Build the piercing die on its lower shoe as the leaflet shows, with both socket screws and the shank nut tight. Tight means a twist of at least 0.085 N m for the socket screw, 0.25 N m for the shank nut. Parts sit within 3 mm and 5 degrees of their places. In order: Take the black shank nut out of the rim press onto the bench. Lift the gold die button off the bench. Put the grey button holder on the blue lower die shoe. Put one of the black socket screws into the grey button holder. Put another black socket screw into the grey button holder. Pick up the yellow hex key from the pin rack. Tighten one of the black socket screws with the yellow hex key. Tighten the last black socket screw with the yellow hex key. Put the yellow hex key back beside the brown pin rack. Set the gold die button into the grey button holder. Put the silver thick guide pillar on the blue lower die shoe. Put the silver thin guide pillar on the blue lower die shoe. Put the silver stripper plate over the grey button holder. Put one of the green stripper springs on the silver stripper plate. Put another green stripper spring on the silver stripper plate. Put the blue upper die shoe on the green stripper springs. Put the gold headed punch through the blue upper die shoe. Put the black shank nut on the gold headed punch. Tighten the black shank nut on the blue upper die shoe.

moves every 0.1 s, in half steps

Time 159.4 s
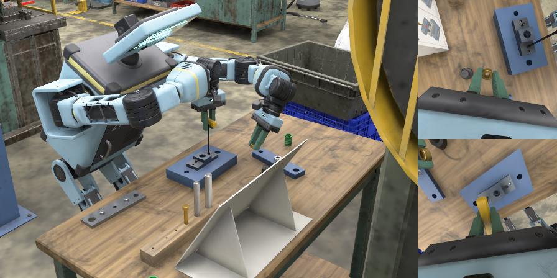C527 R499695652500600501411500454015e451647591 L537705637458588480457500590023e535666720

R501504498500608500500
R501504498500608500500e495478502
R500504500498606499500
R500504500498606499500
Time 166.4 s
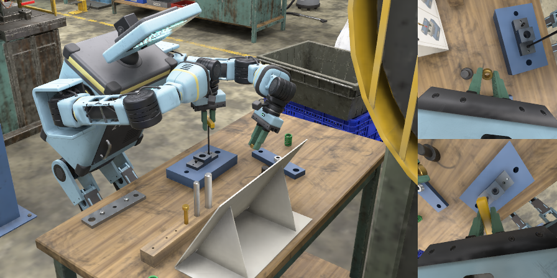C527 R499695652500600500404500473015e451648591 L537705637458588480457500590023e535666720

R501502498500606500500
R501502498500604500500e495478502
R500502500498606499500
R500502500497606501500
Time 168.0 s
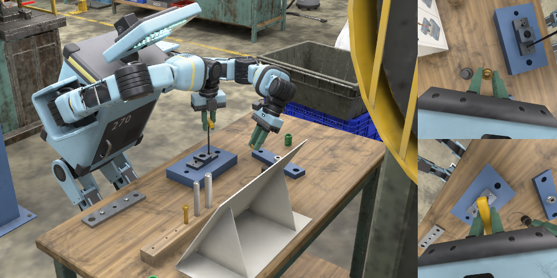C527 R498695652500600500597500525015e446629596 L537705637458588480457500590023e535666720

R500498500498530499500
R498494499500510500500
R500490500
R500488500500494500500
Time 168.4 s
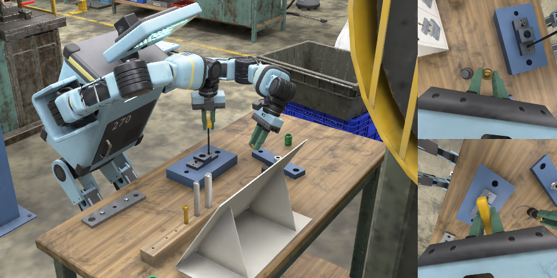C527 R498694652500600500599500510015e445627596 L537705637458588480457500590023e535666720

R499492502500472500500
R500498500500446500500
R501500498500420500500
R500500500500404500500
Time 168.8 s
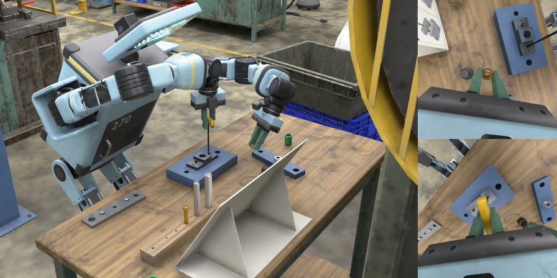C527 R498693652500600500588500548015e446630595 L537705637458588480457500590023e535666720

R500500500500398500500
R500500500498394499500
R500500500500394500500
R500500500500396500500e507520494
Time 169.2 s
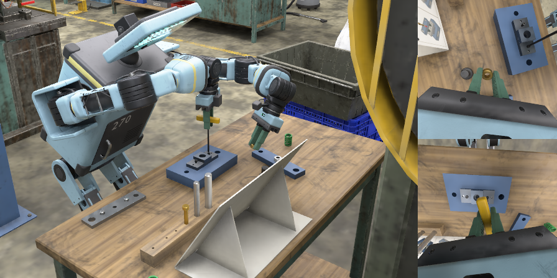C527 R498693652500600500527500596015e448636593 L537705637458588480457500590023e535666720

R500500500500396500500
R500500500500396500500
R500502500500394500500
R500500500500394500500
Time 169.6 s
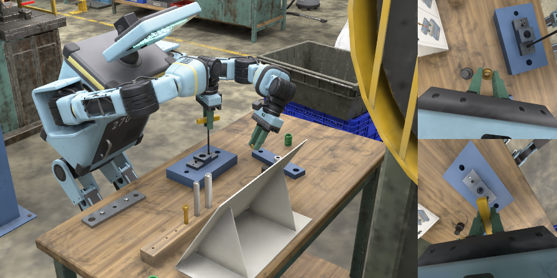C527 R498693651500600500450500586015e450641592 L537705637458588480457500590023e535665720

R500500500500394500500e503516497
R500500500500394500500
R500500500500396500500
R500500500500396500500
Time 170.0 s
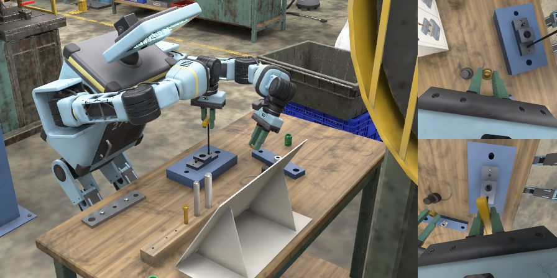C527 R498693651500600500406500533015e451646591 L537705637458588480457500590023e535666720

R500500500500394500500
R499500502499394502500
R499500502500396500500e504510502
R500500500500396500500
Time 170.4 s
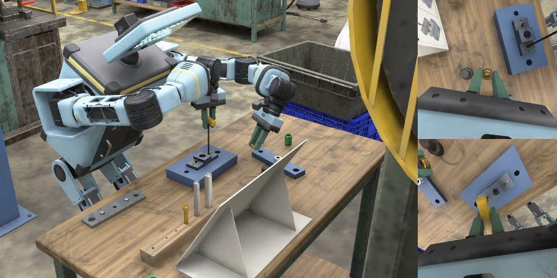C527 R499693652500600500416500446015e452649591 L537705637458588480457500590023e535666720

R501500498500394500500
R500500500500394500500
R500500500500394500500
R500500500500394500500
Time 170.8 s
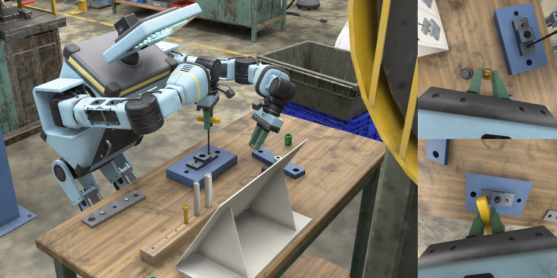C527 R499693652500600501481500402015e453653591 L537705637458588480457500590023e535666720

R500500500500394500500e502506501
R500500500498400499500
R500500500498418499500
R499500502500440500500
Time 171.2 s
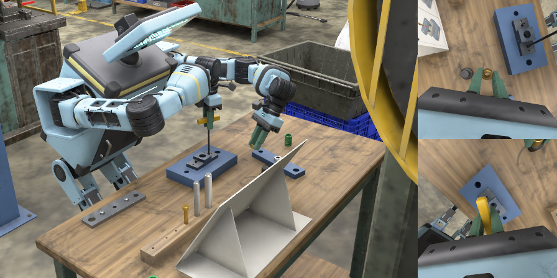C527 R498693652500600500551500414015e453654591 L537705637458588480457500590023e535666720

R500502500500468500500
R500506500500490500500
R500508500
R500508500
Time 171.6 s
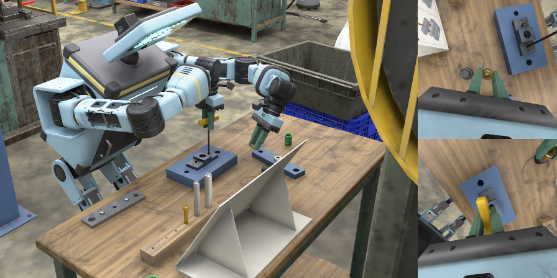C527 R498694652500600500563500423015e453655591 L537705637458588480457500590023e535666720

R500508500
hold
R500504500
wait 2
R500504500500526500500
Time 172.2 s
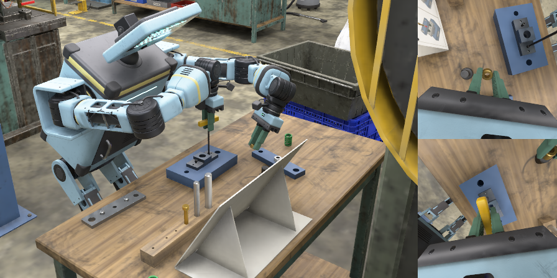C527 R498695652500600500563500423015e453656591 L537705637458588480457500590023e535666720

R500504500500556500500
R500504500500582500500
R500504500500598500500
R501504498500606500500
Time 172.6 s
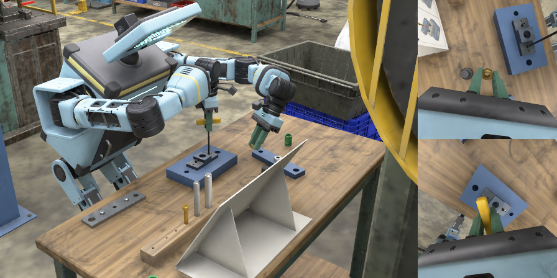C527 R498695652500600500522500402015e453655591 L537705637458588480457500590023e535666720

R501504498500608500500e496486498
R501504498500608500500
R501504498500606500500
R501504498500606500500
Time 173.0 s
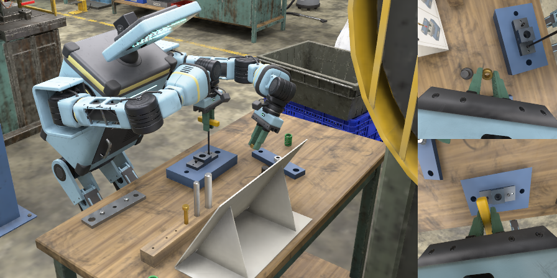C527 R499695652500600500444500417015e452652591 L537705637458588480457500590023e535665720

R500504500500606500500
R500502500500606500500e496482500
R500502500500606500500
R501502498500608500500
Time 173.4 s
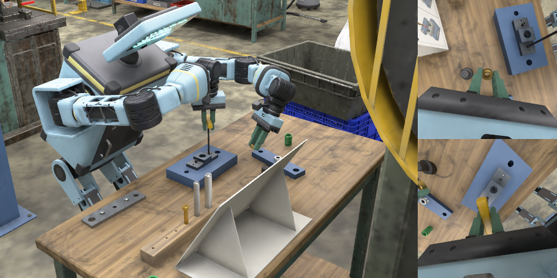C527 R499695652500600501401500483015e452649591 L537705637458588480457500590023e535666720

R501502498500606500500
R500502500500604500500
R500502500497606501500e496476505
R500502500497606501500
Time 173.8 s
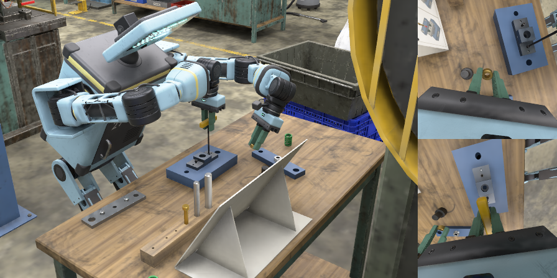C527 R498695651501600501420500560015e451645591 L537705637458588480457500590023e535665721

R500502500500604500500
R499502497500604500500
R500502500500606500500
R500502500497604501500e494474509
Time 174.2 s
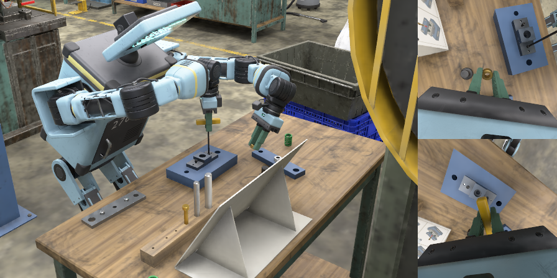C527 R498695651501600501498499600015e450641591 L537705637458588480457500590023e535665720

R500502500497604501500
R500502500500606500500
R500502500500606500500
R500502500500604500500
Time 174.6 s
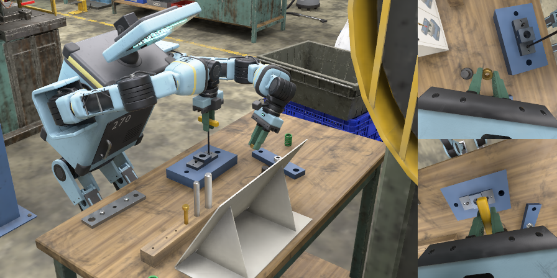C527 R498695652500600500571500571015e448636593 L537705637458588480457500590023e535665720

R500502500499602502500e493472512
R500502500499582502500
R500502500498558499500
R500498500498532499500
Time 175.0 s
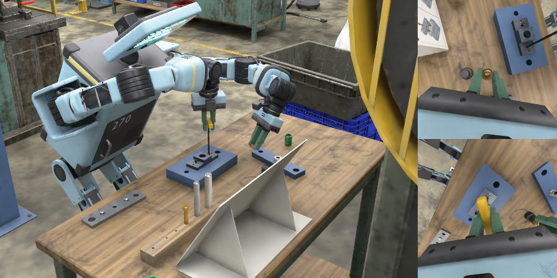C527 R498695652500600500599500516015e447631595 L537705637458588480457500590023e535666720

R500494500500510500500
R500490500
R500488500500496500500
R500494500500474500500
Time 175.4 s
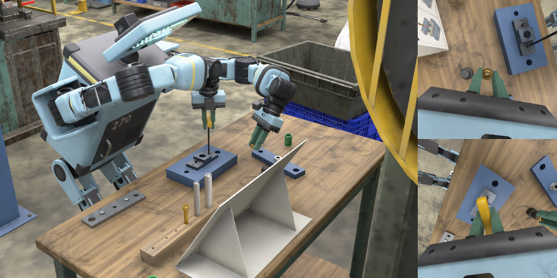C527 R498694652500600500599500512015e446630595 L537705637458588480457500590023e535666720

R500498500500446500500
R500500500500420500500
R500500500500402500500
R500500500500396500500
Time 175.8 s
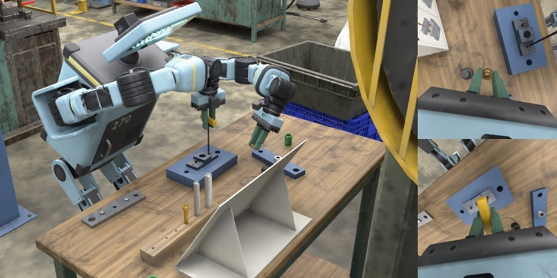C527 R498693652500600500577500564015e448634594 L537705637458588480457500590023e535666720

R500500500500396500500
R500500500500396500500
R500500500500396500500e504518495
R500500500500394500500
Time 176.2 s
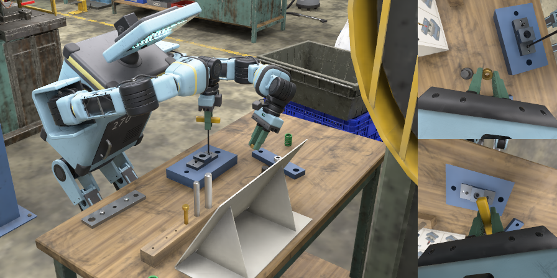C527 R498693651500600500508500600015e449640592 L537705637458588480457500590023e535666720

R500500500500394500500
R500500500500394500500
R500500500500396500500
R500500500500396500500
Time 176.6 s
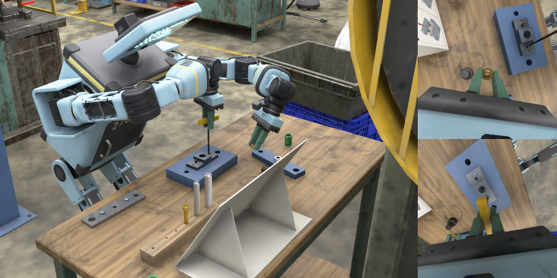C527 R498693651500600500433500575015e451645591 L537705637458588480457500590023e535666720

R500500500500394500500e502512496
R500500500500394500500
R500500500500396500500
R500500500500396500500
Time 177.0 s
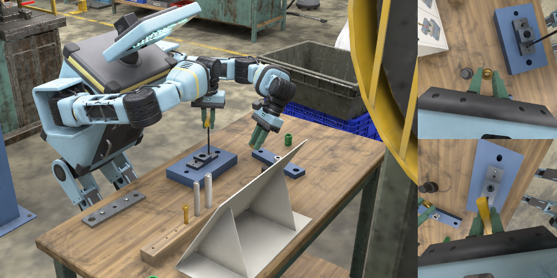C527 R499693651500600500400500504015e451648591 L537705637458588480457500590023e535666721

R500500500500394500500
R500500500499394502500
R499500502500396500500
R499500502500396500500
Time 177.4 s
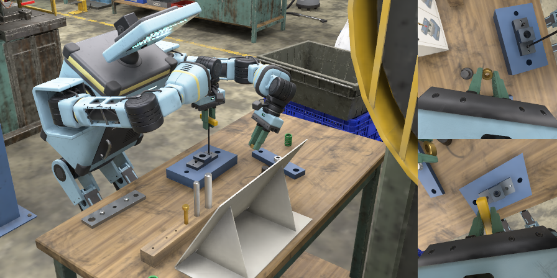C527 R499693652500600500422500438015e452652591 L537705637458588480457500590023e535666720

R500500500500394500500
R500500500500394500500e500500500
R500500500500394500500e496482498
R500498500500394500500
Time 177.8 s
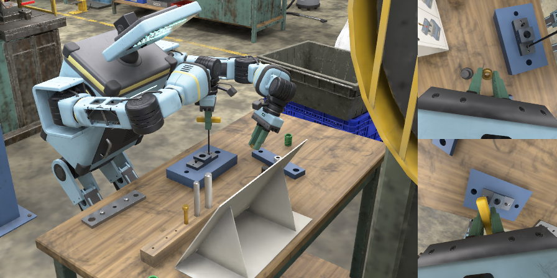C527 R499693652500600500501500400015e452651591 L537705636458588479457500590023e535665720

R500500500500398500500
R500500500500418500500
R500500500498442499500
R500504500498468499500
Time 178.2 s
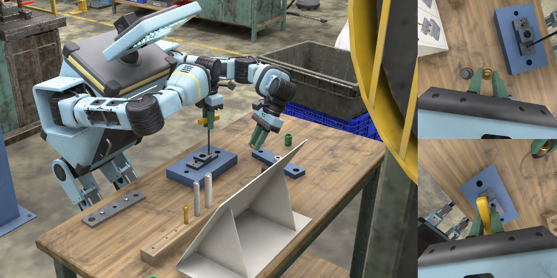C527 R499693652500600500559500420015e453653591 L537705636458588480457500590023e535665720

R500506500
R500508500
R498508499500500500500
R500506500e499500497
